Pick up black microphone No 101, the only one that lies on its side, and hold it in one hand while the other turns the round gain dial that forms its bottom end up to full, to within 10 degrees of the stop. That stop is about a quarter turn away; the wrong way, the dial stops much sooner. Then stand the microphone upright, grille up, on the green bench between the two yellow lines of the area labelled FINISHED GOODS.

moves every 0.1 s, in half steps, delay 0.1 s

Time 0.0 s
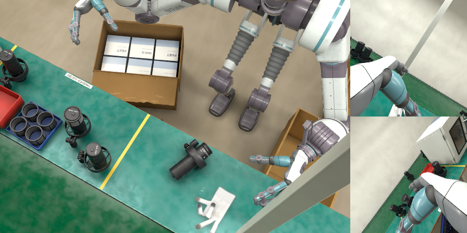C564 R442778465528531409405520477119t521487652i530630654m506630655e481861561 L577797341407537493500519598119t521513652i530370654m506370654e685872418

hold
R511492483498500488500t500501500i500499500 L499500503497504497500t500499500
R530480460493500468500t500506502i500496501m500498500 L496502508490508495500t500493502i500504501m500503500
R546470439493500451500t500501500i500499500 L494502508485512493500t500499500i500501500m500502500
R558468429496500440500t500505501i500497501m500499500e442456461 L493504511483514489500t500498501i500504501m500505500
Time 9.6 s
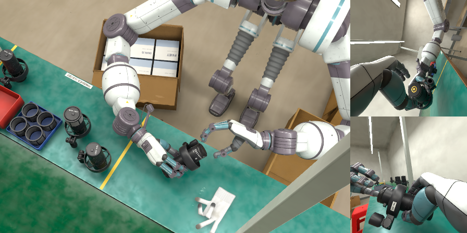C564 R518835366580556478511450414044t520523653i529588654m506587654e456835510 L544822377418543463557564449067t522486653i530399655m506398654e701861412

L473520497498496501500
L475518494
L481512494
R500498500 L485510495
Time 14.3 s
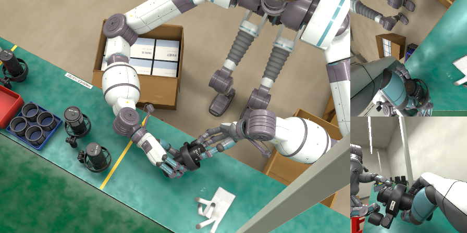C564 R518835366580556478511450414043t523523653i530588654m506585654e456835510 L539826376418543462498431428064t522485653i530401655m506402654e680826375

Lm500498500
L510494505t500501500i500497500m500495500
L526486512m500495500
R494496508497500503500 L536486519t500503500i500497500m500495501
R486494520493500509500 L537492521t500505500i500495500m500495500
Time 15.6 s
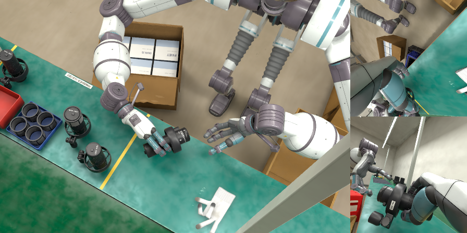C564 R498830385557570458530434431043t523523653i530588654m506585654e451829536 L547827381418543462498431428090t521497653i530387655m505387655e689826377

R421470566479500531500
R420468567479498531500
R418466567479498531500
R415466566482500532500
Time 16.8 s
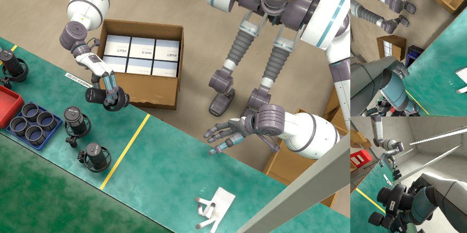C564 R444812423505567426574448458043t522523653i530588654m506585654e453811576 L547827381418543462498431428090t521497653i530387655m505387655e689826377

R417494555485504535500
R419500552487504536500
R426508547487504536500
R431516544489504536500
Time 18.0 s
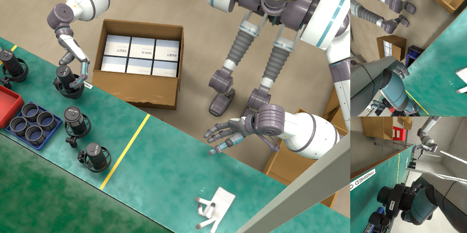C564 R411826442466535413592493461043t523523653i530588654m506585654e470835583 L547827381418543462498431428090t521497653i530387655m505387655e689826377

R501534502t502537489
R503524501
R500516500500500500500
hold
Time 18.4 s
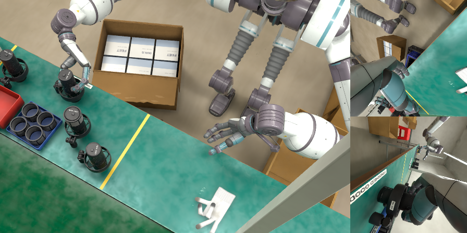C564 R411831442464533413592495461043t520524653i529588654m506586654e471838583 L547827381418543462498431428090t521497653i530387655m505387655e689826377

hold
R499512503
R499512503
hold
hold
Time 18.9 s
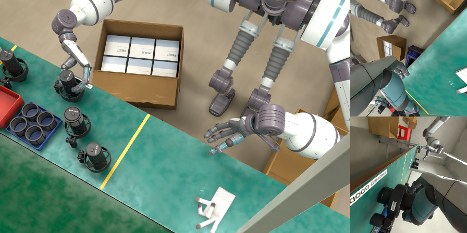C564 R411832442464533413592495461043t519525653i529589654m505587654e472838583 L547827381418543462498431428090t521497653i530387655m505387655e689826377

L496500499
hold
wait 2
R499508503t506536490i500474493m501489496
R497504503t505527493i500480495m501491497
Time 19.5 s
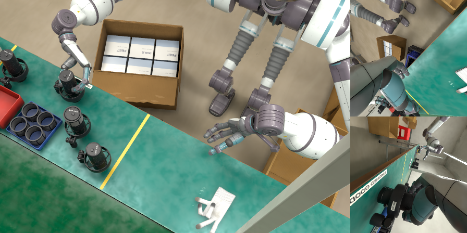C564 R411832442464533413592495461043t520525653i529589654m505587654e471838583 L547827381418543462498431428090t521497653i530387655m505387655e688826377

Rt501509499i500493499m500497499
R498506501t499500500i500501500m500501500
Rt499500500
Rt499500500m500501500
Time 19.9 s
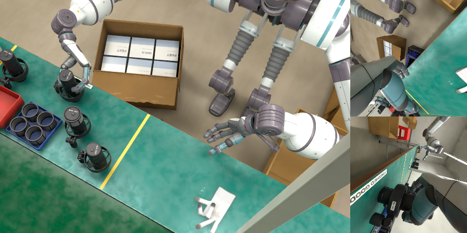C564 R411832442464533413592495461047t519522653i529591655m505588654e471837583 L547827381418543462498431428090t521497653i530387655m505387655e688826377

Rt501500500i500500499m500501500
Rt501498500i500502500m500503500
Rt501495500i500506500m500508500
Rt501493500i500511500m500510500
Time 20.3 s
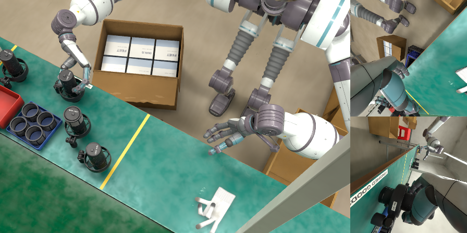C564 R411832442464534413592495461052t520520653i529594655m505592655e471837583 L547827381418543462498431428090t521497653i530387655m505387655e688826377

Rt501495500i501511500
Rt501498500i501504500
Ri500498500
R501498504t501499500i500498500m501502500
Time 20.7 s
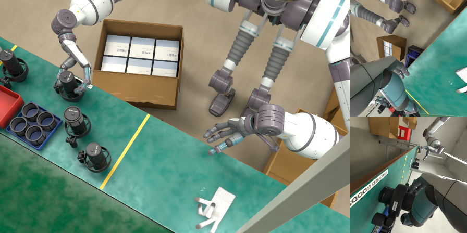C564 R411832442464534413592495461064t521516653i530601654m505600655e471837583 L546827381418543462498431428090t521497653i530387655m505387655e688826377

R506488517t501495500i500503500m501505500e510506509
R514476533t500492500i500507500m500508500
R520466546t500490500i500510500m500510500
R522462551t500489500i500511500m500511500
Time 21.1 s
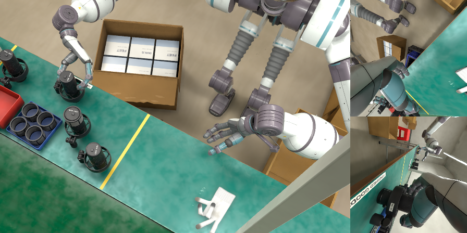C564 R414827450464534413592495461083t521507653i530610655m506610655e474838587 L547827381418543462498431428090t521497653i530387655m505387655e688826377

R520462550t500489500i500510500m500510500
R519466546m500507500
R517470541i500503500
R515474535
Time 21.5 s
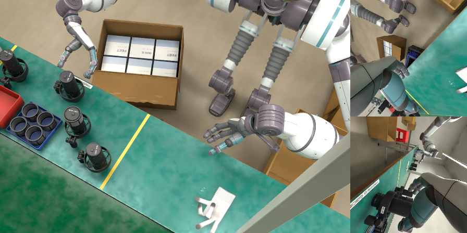C564 R417821458464534413592496461100t521497653i530618655m506618655e479838594 L546827381418543462498431428090t521497653i530387655m505387655e688826377

R507482521
R503494508
hold
hold
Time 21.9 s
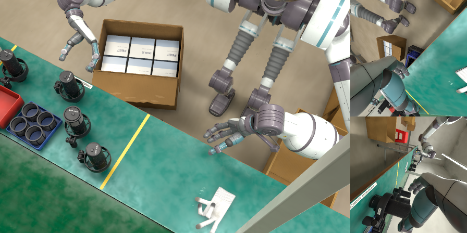C564 R418819461464534413592495461101t521497653i530618655m506618655e480838595 L546827381418543462498431428090t521497653i530387655m505387655e688826377

hold
hold
hold
R500500500
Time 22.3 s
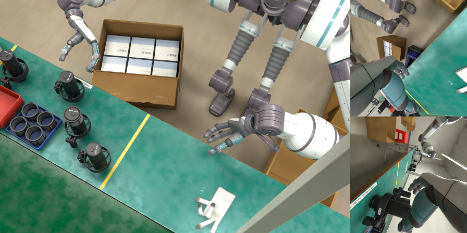C564 R418819461465534413592495461101t521497653i530618655m506618655e480838595 L546827381418543462498431428090t521497653i530387655m505387655e688826377

hold
hold
hold
hold
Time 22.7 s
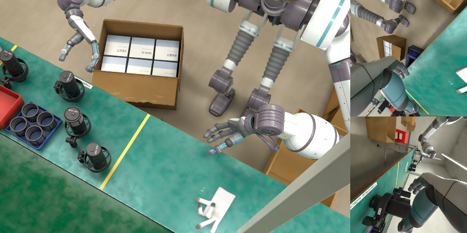C564 R418819461465534413592495461101t521497653i530618655m506618655e480838595 L546827381418543462498431428090t521497653i530387655m505387655e688826377

done
